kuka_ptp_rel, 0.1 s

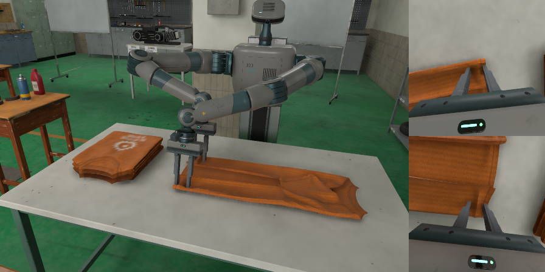R joints 99 43 -119 129 -106 68 -92, 485 -208 18, 10 0 -99, 0 -100 0, 37. L joints 88 -18 -107 48 88 -71 68, 697 -210 19, 22 -1 -98, 0 -100 1, 37. Torso joints 656. Base. Camera 1552 116 627, -88 -25 -41, -28 96 1

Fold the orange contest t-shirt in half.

R: PTP_REL {A1 -0.04, A2 -0.15, A3 0.04, A4 -0.01, A5 0.00, A6 0.04, A7 0.16}
R: GRIP(31.5)
L: PTP_REL {A1 0.05, A2 0.26, A3 0.09, A4 0.21, A5 0.20, A6 -0.05, A7 -0.12}
L: GRIP(31.8)
